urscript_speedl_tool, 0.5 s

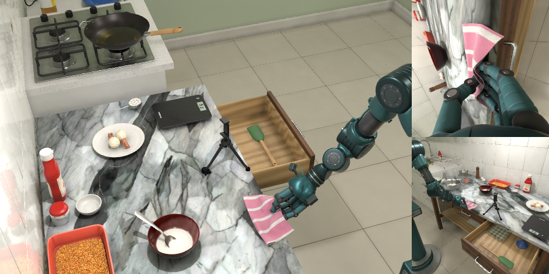R 191 1278 1128, -73 64 -22, 62 76 19, 0, tips 0 -9 145, 35 -3 145, 12 5 148, -12 6 147, -35 -3 145. Camera 2106, -2 65 76, 100 3 0

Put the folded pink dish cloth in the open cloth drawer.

speedl(in_tool([0.000, -0.012, -0.010, -0.05, 0.00, 0.00]), a=5)
rq_move(255)
set_thumb([0.000, 0.000, 0.000])
set_index([0.000, 0.000, 0.000])
set_middle([0.000, 0.000, 0.000])
set_ring([0.000, 0.000, 0.000])
set_little([0.000, 0.000, 0.000])
